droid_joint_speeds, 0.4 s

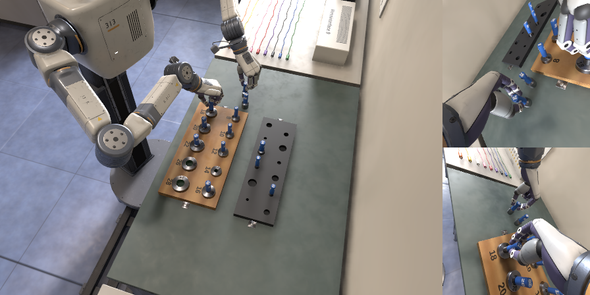R joints 69 16 -94 118 40 -63 45, 369 117 83, 4 1 -100, 45 89 2, 9, tips 15 34 124, 24 56 125, 6 60 125, -11 43 56, -22 42 51. L joints 1 76 -26 133 36 -54 46, 412 290 61, 0 0 -100, -97 22 0, 13, tips 15 -31 125, 24 -60 125, 6 -58 126, -10 -40 66, -21 -40 59. Torso joints 780. Camera 921 -539 1009, -35 46 -82, 80 61 0

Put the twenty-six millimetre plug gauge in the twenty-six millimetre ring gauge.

[-0.05, 0.01, -0.03, -0.02, -0.06, 0.03, 0.00, 1.00, -0.005, -0.029, 0.011, 0.004, 0.013, 0.005, -0.001, 0.013, 0.005, 0.000, 0.000, 0.000, 0.000, 0.000, 0.000, 0.00, 0.00, 0.00, 0.00, 0.00, 0.00, 0.00, 1.00, 0.002, -0.033, -0.011, -0.002, 0.009, -0.004, 0.000, 0.012, -0.007, 0.000, 0.000, -0.010, -0.001, 0.000, -0.007, 0.000]
